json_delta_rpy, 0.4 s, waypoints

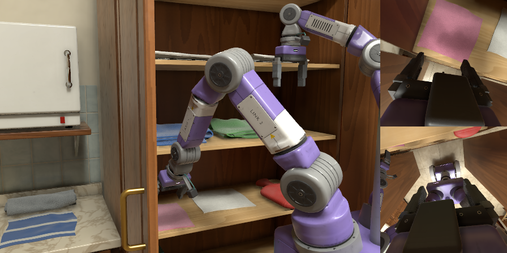R 362 -27 1303, 0 0 -100, 0 -100 0, 94. L 465 389 922, 59 8 -80, 14 -99 0, 94. Camera -538 715 1299, 92 -38 -13, -38 -92 0

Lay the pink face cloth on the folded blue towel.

{"right": {"position": {"x": -0.1, "y": 0.1, "z": 0.0}}, "left": {"position": {"x": 7.6, "y": 0.7, "z": -37.4}, "rotation": {"roll": 0.9, "pitch": -5.9, "yaw": -1.8}}}
